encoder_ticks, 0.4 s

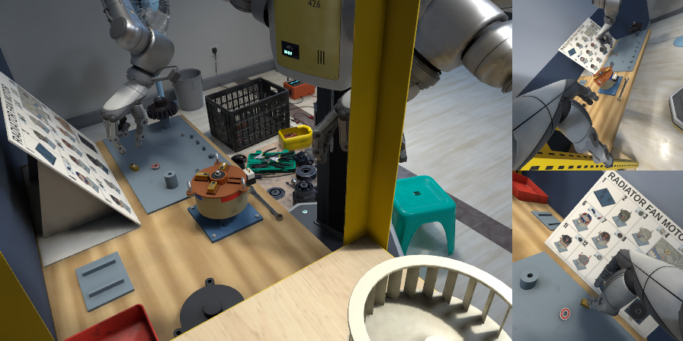R joints 105 57 -106 116 -125 59 -83, 596 -140 74, 8 0 -100, 100 -1 8, 12, tips 15 31 134, 17 71 136, 7 47 80, -11 43 71. L joints 118 115 -123 115 -53 53 134, 438 390 187, -1 0 -100, -61 79 0, 104, tips 9 10 133, 26 -112 134, 7 -112 135, -11 -43 71. Torso joints 660. Base. Camera 930 704 553, -53 -63 -56, -72 69 -8
3246,2702,842,3372,627,2717,1103,12,15,31,134,17,71,136,7,47,80,-11,43,71,3392,3362,644,3358,1440,2652,3571,104,9,10,133,26,-112,134,7,-112,135,-11,-43,71,660,0,0,2048

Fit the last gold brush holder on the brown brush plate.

3209,2700,835,3373,577,2711,1124,12,15,30,134,17,71,136,7,47,80,-11,43,71,3392,3363,644,3358,1440,2653,3570,103,8,10,133,26,-112,134,7,-113,135,-11,-43,71,660,0,0,2048
